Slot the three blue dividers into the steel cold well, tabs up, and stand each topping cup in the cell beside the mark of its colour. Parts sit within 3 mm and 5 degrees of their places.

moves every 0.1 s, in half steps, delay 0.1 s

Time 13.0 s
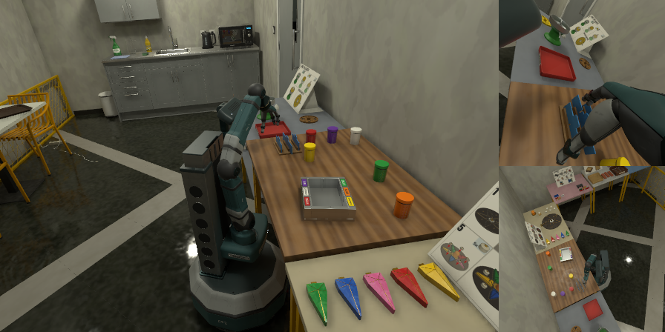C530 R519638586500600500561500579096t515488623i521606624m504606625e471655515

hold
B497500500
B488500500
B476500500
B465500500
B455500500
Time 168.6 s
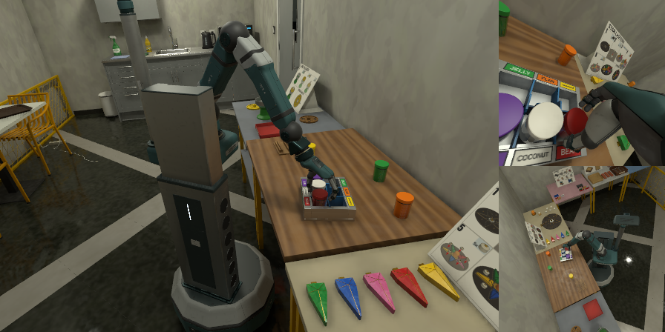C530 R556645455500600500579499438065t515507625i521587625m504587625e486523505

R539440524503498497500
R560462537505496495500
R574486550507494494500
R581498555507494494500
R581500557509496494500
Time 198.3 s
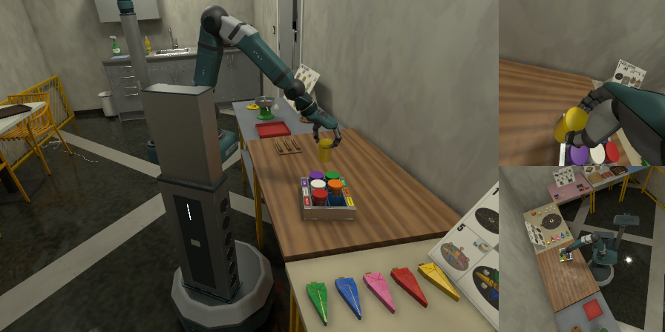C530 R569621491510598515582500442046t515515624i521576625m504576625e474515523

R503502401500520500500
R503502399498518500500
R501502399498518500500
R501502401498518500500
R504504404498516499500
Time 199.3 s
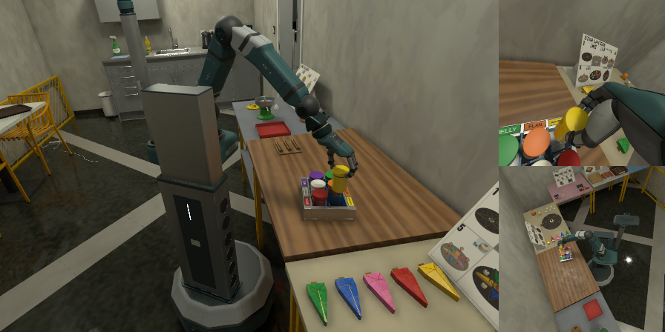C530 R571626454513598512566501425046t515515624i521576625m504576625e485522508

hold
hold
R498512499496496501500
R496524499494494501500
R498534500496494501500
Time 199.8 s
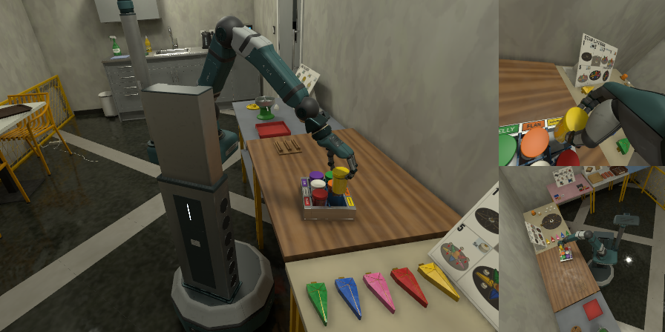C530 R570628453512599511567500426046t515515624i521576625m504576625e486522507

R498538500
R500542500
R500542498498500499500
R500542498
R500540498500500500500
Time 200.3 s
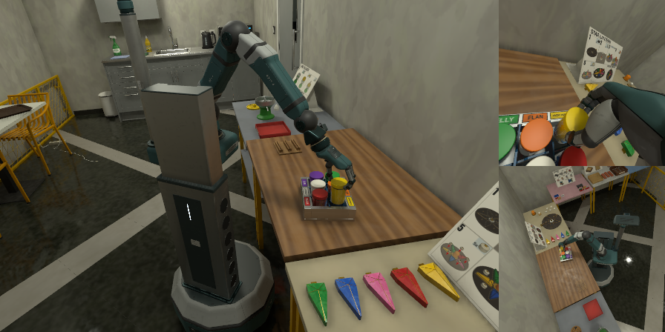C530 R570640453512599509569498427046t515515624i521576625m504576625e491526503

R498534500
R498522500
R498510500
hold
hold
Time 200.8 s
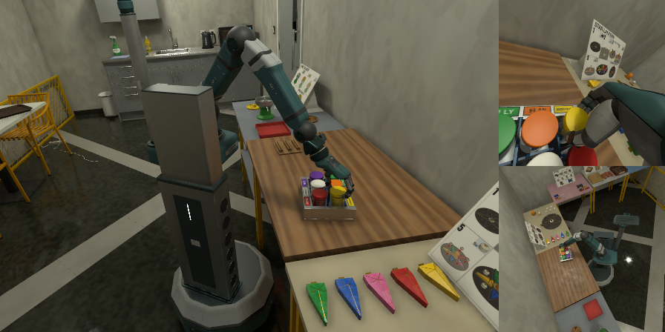C530 R570646453512599509569499427046t515515624i521576625m504576625e494529501

R500504500
R502510501
R502510501
R500508502
R498506500
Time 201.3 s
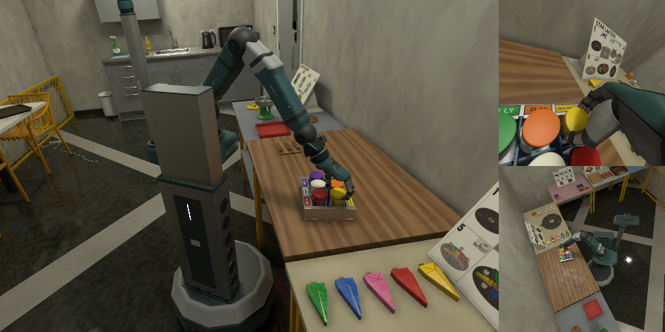C530 R570648453512599509569499427046t515515624i521576625m504576625e495530501

R500506500
hold
R500500500
hold
hold
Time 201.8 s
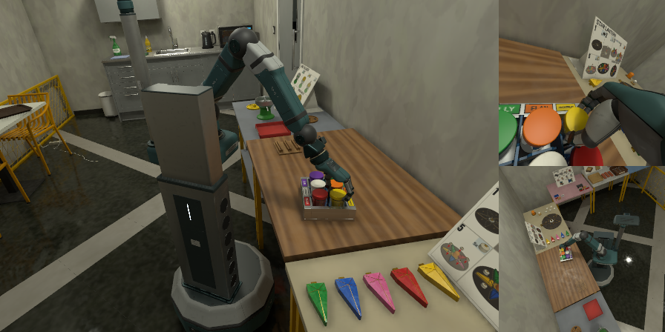C530 R570649453512599509569499427048t515513624i521577625m504576626e495530500

Rt500513498i500492499m500494498
Rt500504500i500497500m500498500
Rt500499500i500501500m500501500
Rt500497500i500503500m500503500
Rt500495500i500505500m500505500
Rt500492500i500510500m500511500
Rt500495500i500507500m500508500
Rt500498500
hold
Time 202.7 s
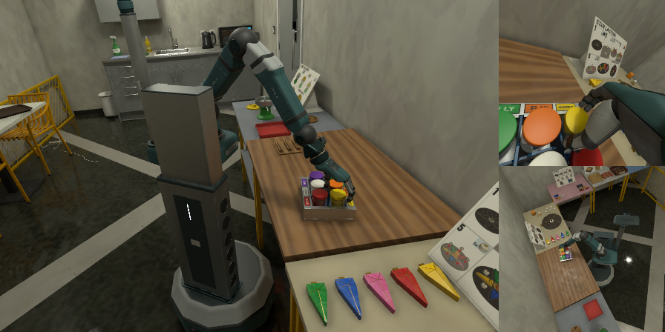C530 R570649453512599509569499427065t515507624i521586625m504587625e495530500

Rt500501500
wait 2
R500490500
R500480500
R499474502
R499470502
R500450500
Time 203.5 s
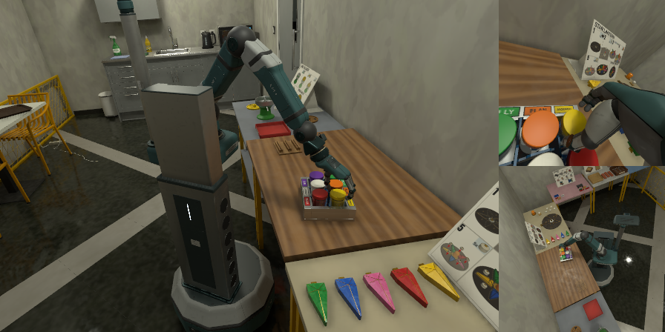C530 R570645454512599509569499427064t515507624i521586625m504587625e493528502

R499428502t500494500i500506500m500506500
R491418512499496502500t500482500i500517500m500518500
R481422523497494503500t500481499i500517499m500518500
R471436536497490505500i500511498
R464448548495488505500
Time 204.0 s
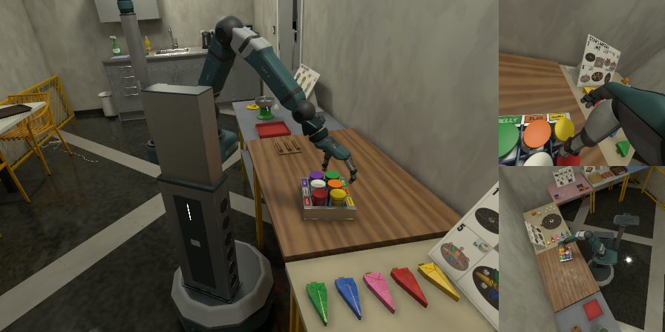C530 R567626457510599508571498430096t515490624i521603625m504604626e480519512

R460456557495486505500
R458458559496484507500
R456458558496484507500
R456458558496484507500
R455460560496482507500
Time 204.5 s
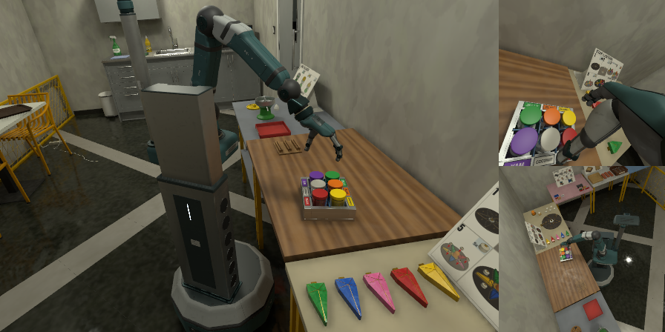C530 R555614471505600504580498440096t515487623i522606624m504606626e463512524

R455462560496482507500
R464468550497486505500
R477474534497490503500
R490486519499494502500
hold
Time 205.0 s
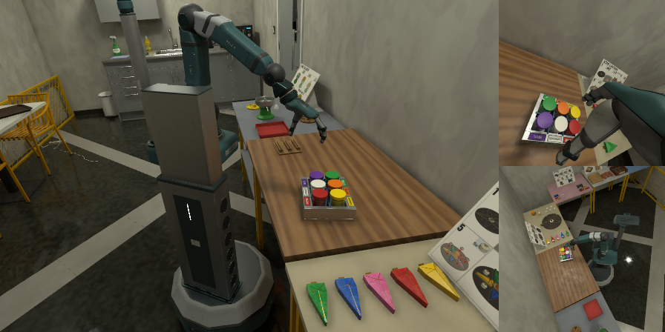C530 R545605483501600499587499451096t515487623i522606624m504606626e450511533

hold
hold
hold
hold
hold
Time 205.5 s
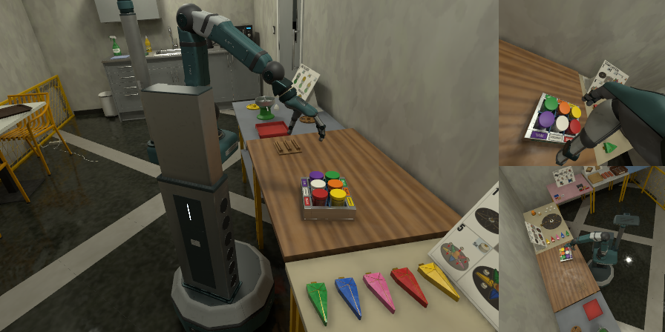C530 R545605484500600500587500451096t515487623i522606624m504606626e450511533

hold
hold
hold
hold
hold
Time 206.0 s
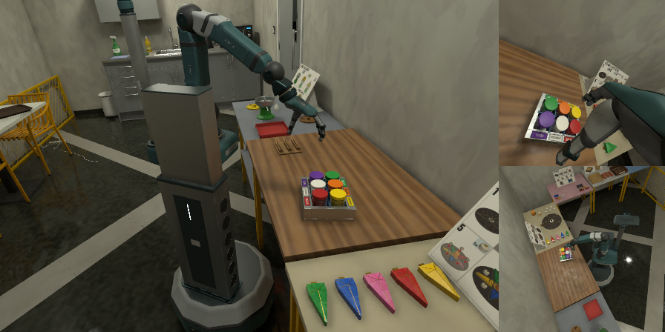C530 R545605484500600500587500451096t515487623i522606624m504606626e450511533

done
